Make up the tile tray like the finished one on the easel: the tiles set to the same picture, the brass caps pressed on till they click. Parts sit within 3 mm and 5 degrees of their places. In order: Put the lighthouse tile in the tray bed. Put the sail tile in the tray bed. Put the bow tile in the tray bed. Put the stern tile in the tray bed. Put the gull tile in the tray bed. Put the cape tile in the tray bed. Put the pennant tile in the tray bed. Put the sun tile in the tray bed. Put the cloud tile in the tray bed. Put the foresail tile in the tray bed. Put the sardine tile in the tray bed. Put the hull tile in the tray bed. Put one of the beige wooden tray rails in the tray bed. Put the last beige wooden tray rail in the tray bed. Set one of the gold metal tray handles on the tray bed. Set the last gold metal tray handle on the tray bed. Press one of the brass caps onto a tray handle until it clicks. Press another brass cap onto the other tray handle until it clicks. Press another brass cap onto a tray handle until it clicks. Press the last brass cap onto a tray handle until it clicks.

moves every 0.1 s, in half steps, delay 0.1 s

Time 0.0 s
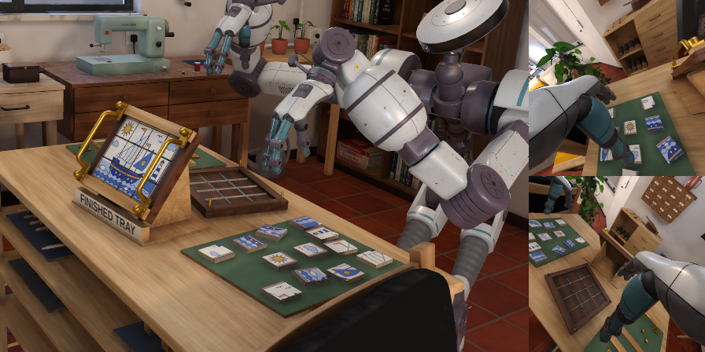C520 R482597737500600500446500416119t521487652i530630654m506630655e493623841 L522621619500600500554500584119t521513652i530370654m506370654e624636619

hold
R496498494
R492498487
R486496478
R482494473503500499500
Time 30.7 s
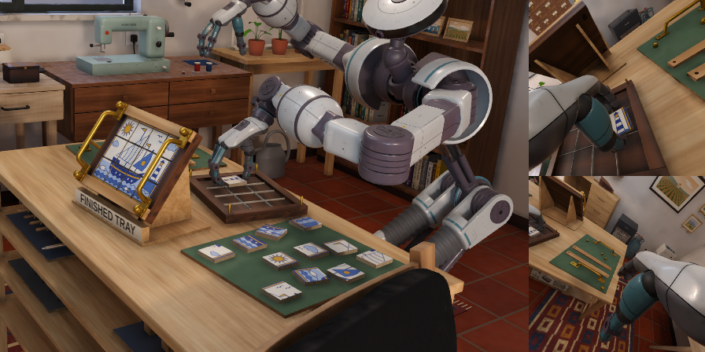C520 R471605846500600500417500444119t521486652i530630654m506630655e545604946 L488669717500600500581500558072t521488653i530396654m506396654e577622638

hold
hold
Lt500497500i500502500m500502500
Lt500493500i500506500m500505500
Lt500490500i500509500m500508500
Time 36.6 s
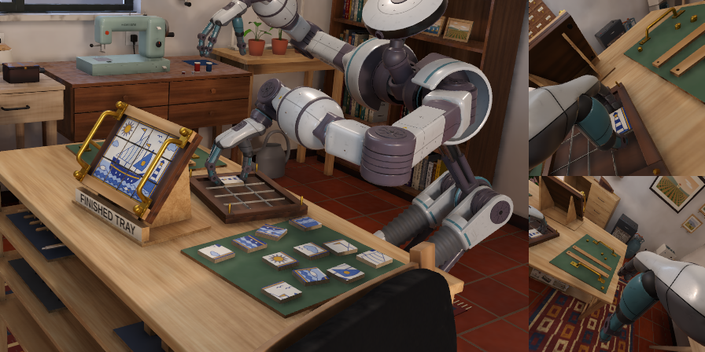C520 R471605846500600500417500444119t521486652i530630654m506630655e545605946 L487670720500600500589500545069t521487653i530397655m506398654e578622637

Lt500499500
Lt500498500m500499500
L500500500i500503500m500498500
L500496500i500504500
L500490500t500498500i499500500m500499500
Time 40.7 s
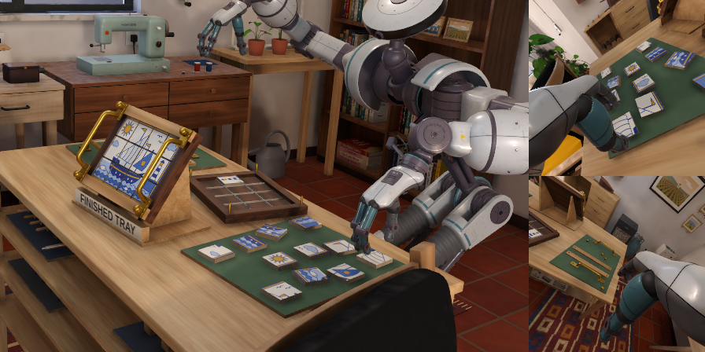C520 R471605846500600500417500444119t521486652i530630654m506630655e545605946 L573665613500600500573500568072t521488653i530396655m506396654e708607643

L502524504
L501518501
L500514500
L499512501
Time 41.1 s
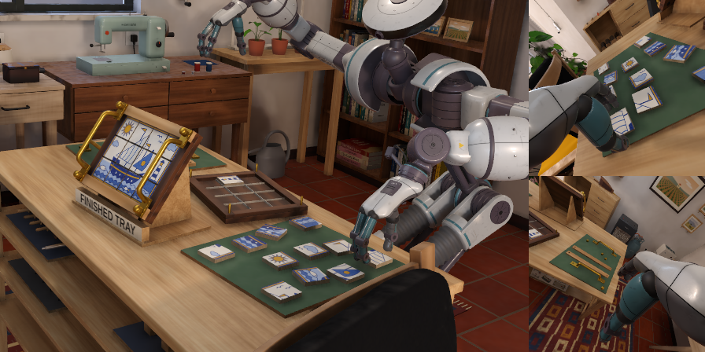C520 R471605846500600500417500444119t521486652i530630654m506630655e545605946 L574670614500600500573500568072t521488653i530396655m506396654e708607643

L499510501
L500506500
hold
hold
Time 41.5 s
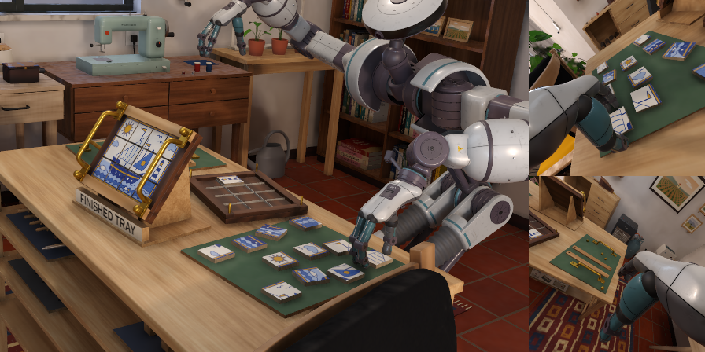C520 R471605846500600500417500444119t521486652i530630654m506630655e545605946 L573672614500600500573500568072t521488653i530396655m506396654e708607643

L500504500t500497500i500503500m500503500
Lt500493500i500507500m500507500
Lt500490500i500510500m500510500
Lt500489500i500512500m500511500
Lt501500500i500501500m500499500
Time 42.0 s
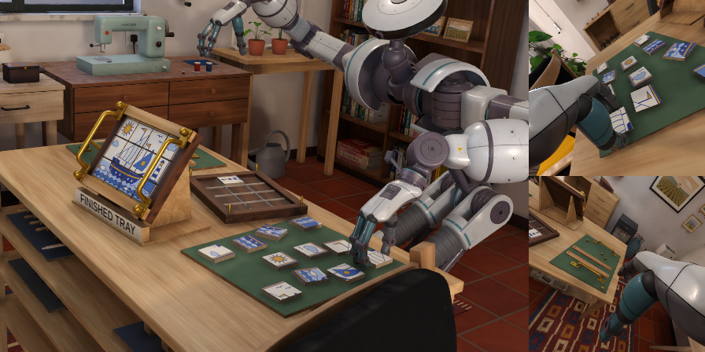C520 R471605846500600500417500444119t521486652i530630654m506630655e545605946 L573672614500600500573501568058t521480653i530401655m506404654e708607643

Lt501497500i500501500m500499500
Lm500500499
Lt500495499i500503499m500503499
Lt500495499i500504499
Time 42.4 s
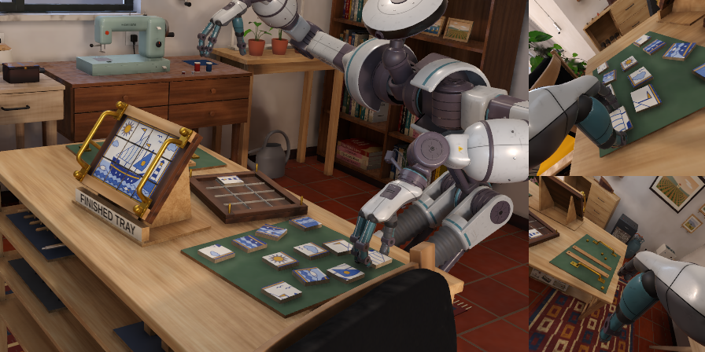C520 R471605846500600500417500444119t521486652i530630654m506630655e545605946 L573672614500600500573500568056t522479653i530402655m506403654e708607643

Lm500503500
hold
L500502500
L500498500t500495500
L501490499
L501480499
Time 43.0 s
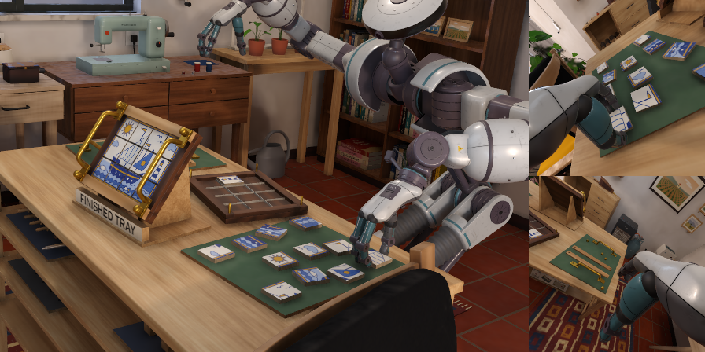C520 R471605846500600500417500444119t521486652i530630654m506630655e545605946 L573671614500600500573500568055t521479653i530404654m505404654e708607643

L500468500
L499458501500502500500e500506500
L493450505500506500500e497508497
L486448512500512500500e494506495
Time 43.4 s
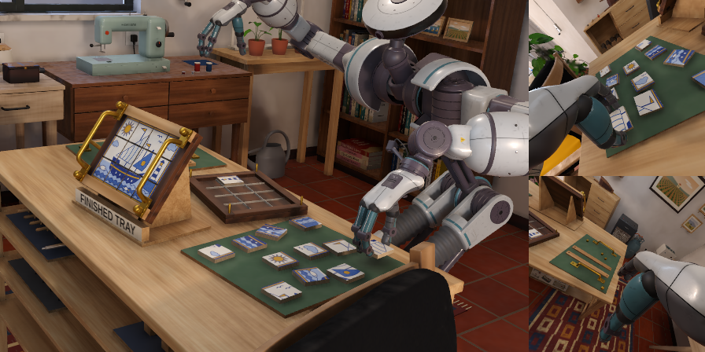C520 R471605846500600500417500444119t521486652i530630654m506630655e545605946 L573664614500600500574500568054t521478653i530404654m505404654e708607643

L472466531500522500500
L456484549500534500500
L449496556500538500500
L448498558500538500500
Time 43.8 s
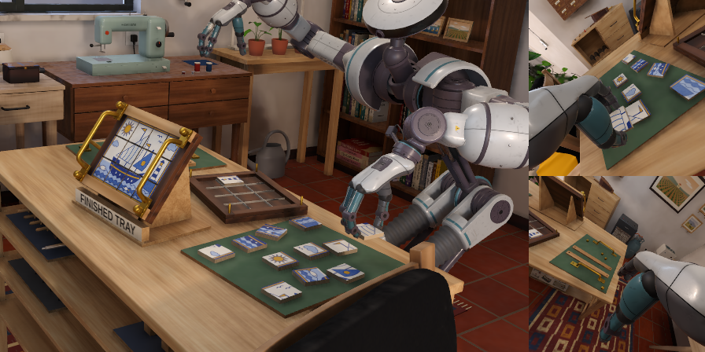C520 R471605846500600500417500444119t521486652i530630654m506630655e545604946 L566658622500600500585500552054t521478653i530404654m505404654e705608641

L448500558500538500500
L448500558501540501500e458512475
L446500559501540501500t499494499i500503500m500503499
L446500559501538501500
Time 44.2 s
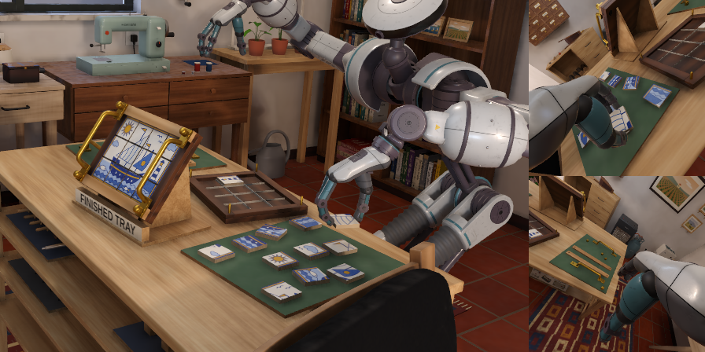C520 R471605846500600500417500444119t521486652i530630654m506630655e545605946 L554658636500600499598500522054t521478653i530404654m505404654e693609634

L445498558501538501500
L446500559503538500500
L448500558501538499500
L449500556500538500500
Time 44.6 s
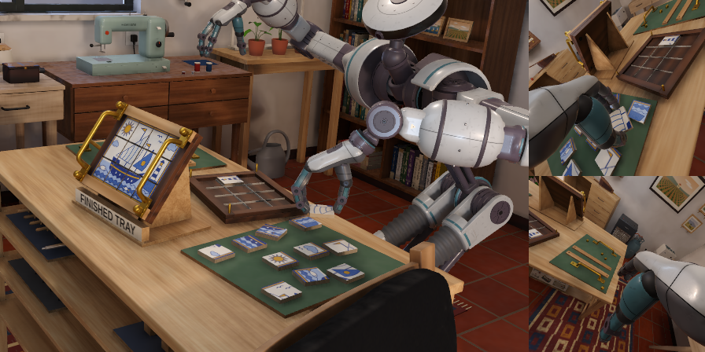C520 R471605846500600501417500444119t521486652i530630654m506630655e545605946 L543658647500600500600500497054t521478653i530404654m505404654e684610630

L449498556501540501500
L449500556501538501500
L448500558501538501500e424504480
L446500559500538500500e420502481
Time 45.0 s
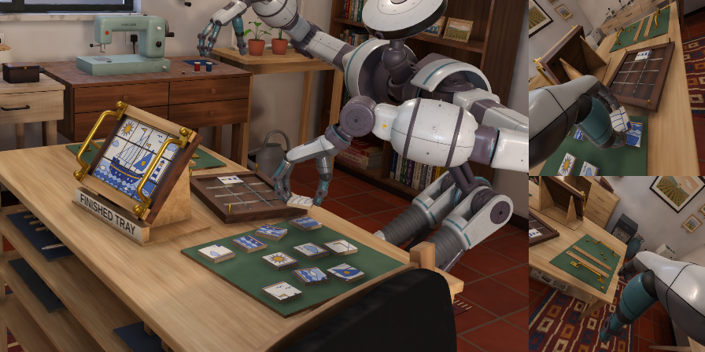C520 R471605846500600501417500444119t521486652i530630654m506630655e545605946 L531658661500600500594500465054t521478653i530404654m505404654e664613624

L445498558500538500500e414504485
L446500559500538500500e412508488
L448500558501538501500
L449502556501538501500
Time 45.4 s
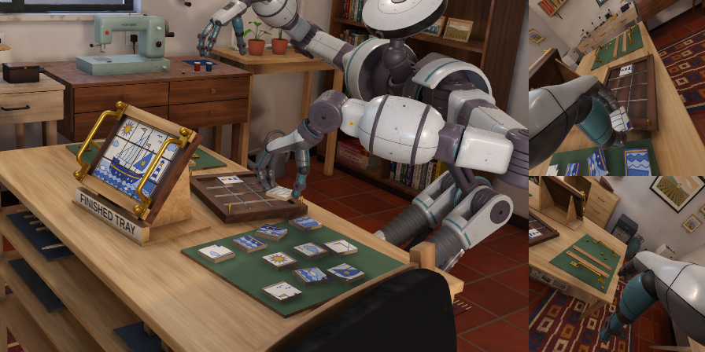C520 R471605846500600501417500444119t521486652i530630654m506630655e545605946 L519658673499600500580501440054t521478653i530404654m505404654e645614621

L448504555500538500500
L448502555500538500500
L447500552500536500500e407506508
L451500548500534500500e413502510
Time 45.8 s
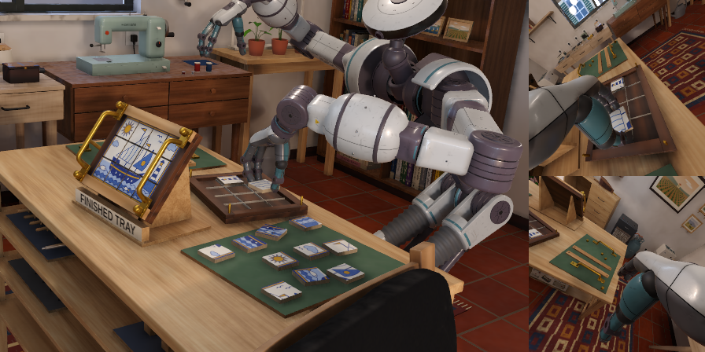C520 R471605846500600501417500444119t521486652i530630654m506630655e545605946 L510658684499600500563501422054t521478653i530404654m505404654e630616621

L462504539500528500500
L472510528501520501500
L482516516501514501500
L490522508500508500500
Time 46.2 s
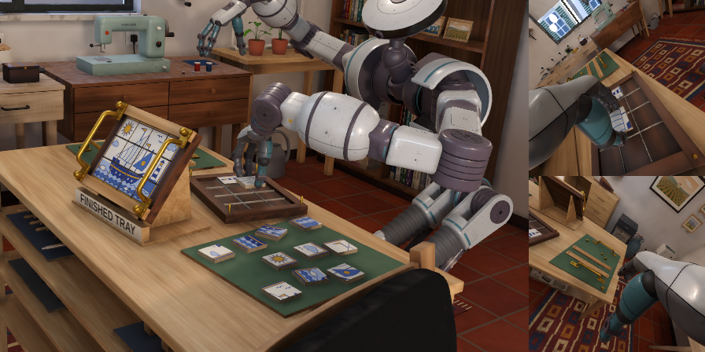C520 R471605846500600500417500444119t521486652i530630654m506630655e545605946 L502660691499600501547501412054t521478653i530404654m505404654e615617623

L497524503500504500500
L500522500
L499518499
L499514499
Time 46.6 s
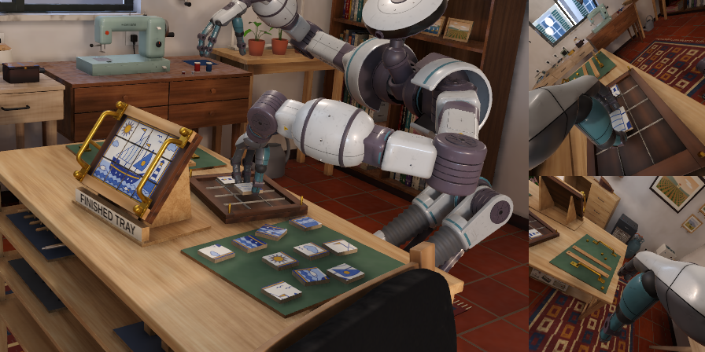C520 R471605846500600500417500444119t521486652i530630654m506630655e545605946 L501665692499600501544501410054t521478653i530404654m505404654e613620624

L500510500
L501508499
hold
hold
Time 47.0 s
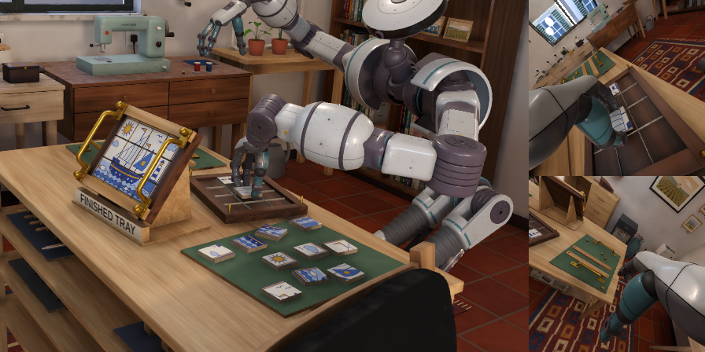C520 R471605846500600500417500444119t521486652i530630654m506630655e545605946 L501667692499600501544501410054t521478653i530404654m505404654e613621624

hold
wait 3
Lt501494499m501503500
hold
L501500501
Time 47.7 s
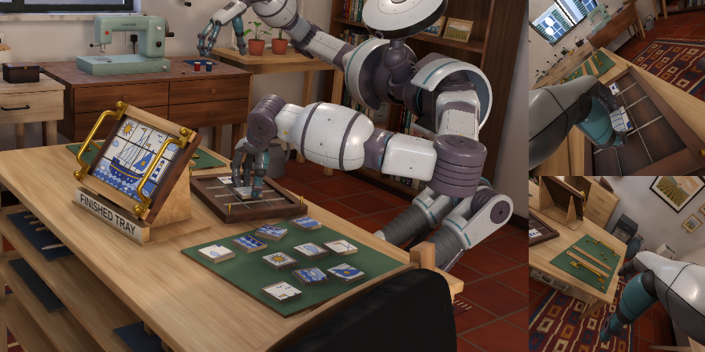C520 R471605846500600500417500444119t521486652i530630654m506630655e545605946 L501667692499600501544501410054t521478653i530404654m506404654e613621624

L503500503
L506500503
L504502501
L501504501
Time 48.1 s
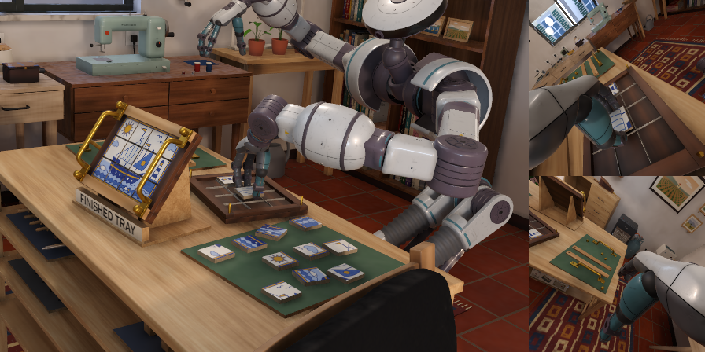C520 R471605846500600500417500444119t521486652i530630654m506630655e545605946 L502667692499600501544501410054t521478653i530404654m506404655e613621624

L500504500
L500506500
L500506500
L500506500
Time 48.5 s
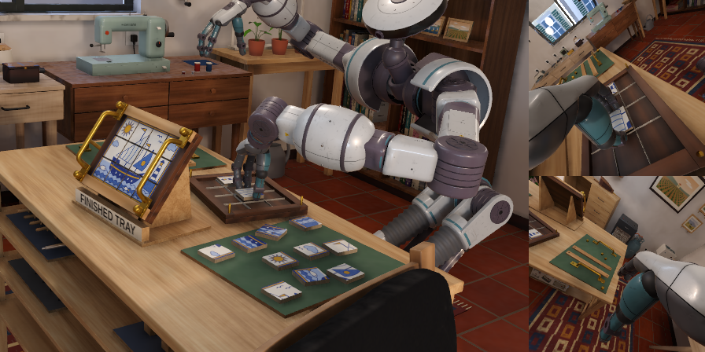C520 R471605846500600500417500444119t521486652i530630654m506630655e545605946 L502668692499600501544501410054t521478653i530404654m506404655e613621624

L500506500
L500506500
L499504501
L499504501e497494500
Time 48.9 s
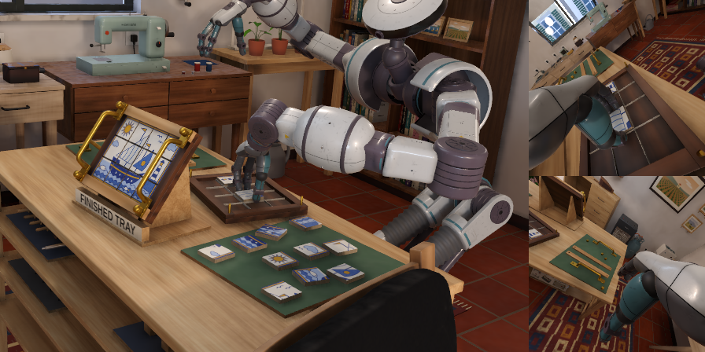C520 R471605846500600500417500444119t521486652i530630654m506630655e545605946 L502669692499600501544501410054t521478653i530404654m506404655e614622624

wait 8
Lt500497500i500502500m500502500
Lt500499500i500501500m500501500
Lt500501500i500499500m500499500
hold
Lt500501500i500498500m500498500
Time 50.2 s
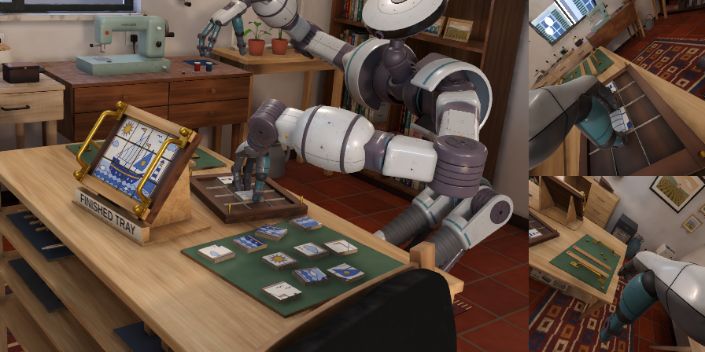C520 R471605846500600500417500444119t521486652i530630654m506630655e545605946 L502670692499600501544501410056t521480653i530403654m506404655e613621624

Lt500501500
Lt500504500i500496500m500496500
Lt500507500i500495500m500495500
Lt500508500i500497500
Lt501507500
hold
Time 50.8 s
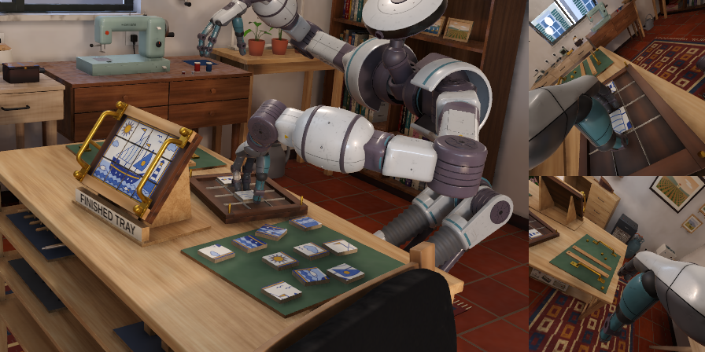C520 R471605846500600500417500444119t521486652i530630654m506630655e545605946 L502670692499600501544501410067t521486653i530398654m506398655e613621624

hold
hold
L503496500t500499500
L503488500t500498500
